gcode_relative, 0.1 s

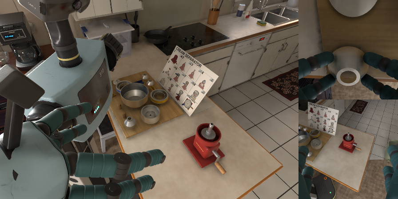R 307 -297 661, 40 75 -53, 89 -45 4, 112, tips 19 -66 131, 19 66 131, -19 66 131, -19 -66 131. L -162 534 21, 0 0 -100, 64 -77 0, 36, tips 19 26 111, 19 -26 112, -19 -26 112, -19 26 112. Base. Camera 385 -415 864, -15 71 -69, 98 21 0

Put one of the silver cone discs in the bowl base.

T1 G91 G1 X0.3 Y-0.4 Z-0.2
T2 G91 G1 X0.3 Y-0.3 Z10.0 A0.0 B0.0 C0.0 S20.5
T2 M100 (thumb) 0.0 -1.7 -0.6
T2 M100 (index) 0.0 1.0 0.0
T2 M100 (middle) 0.0 1.0 0.0
T2 M100 (ring) 0.0 -1.0 0.0
